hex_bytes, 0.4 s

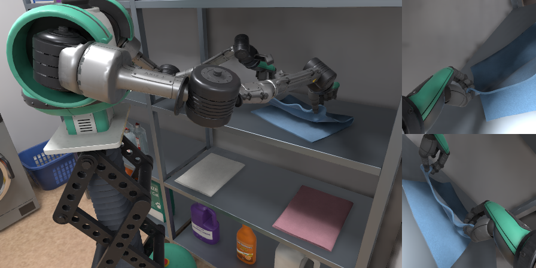R 341 384 847, 15 96 23, 44 -27 86, 2, tips 17 39 123, 23 57 125, 5 56 124, -11 43 56, -22 42 51. L 219 384 1039, 4 99 13, -79 11 -60, 0, tips 18 -41 123, 24 -57 126, 6 -53 123, -10 -43 56, -22 -42 51. Camera 872, -3 47 88, 100 7 0

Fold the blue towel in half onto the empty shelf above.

8237B684981E86D79FFFF8008008008008008008008008008008008008008008007FA85D85D7F08047EFFFF800800800800800800800800800800800800800800800
